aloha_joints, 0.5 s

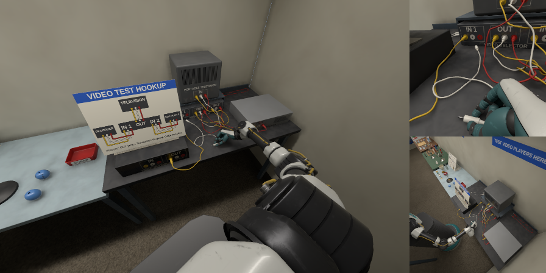R joints 5 52 71 100 -48 -8, 457 -469 13, 16 66 -74, 97 -24 0, 0, tips 16 35 124, 16 56 125, 7 44 69, -10 40 61, -21 40 55. Torso joints 367. Base. Head -38 45. Camera 66 -56 669, 54 -43 -73, -62 -79 1
[0.081, 0.908, 1.245, 1.751, -0.839, -0.146, 0.00, 0.016, 0.035, 0.124, 0.016, 0.056, 0.125, 0.007, 0.044, 0.069, -0.010, 0.040, 0.061, -0.021, 0.040, 0.055, 0.367, 0.000, 0.000, 0.000, -0.667, 0.790]

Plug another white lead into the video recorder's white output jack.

[0.062, 0.928, 1.281, 1.754, -0.825, -0.117, 0.00, 0.016, 0.040, 0.122, 0.017, 0.051, 0.123, 0.007, 0.044, 0.065, -0.010, 0.042, 0.057, -0.021, 0.041, 0.053, 0.367, 0.000, 0.000, 0.000, -0.666, 0.790]
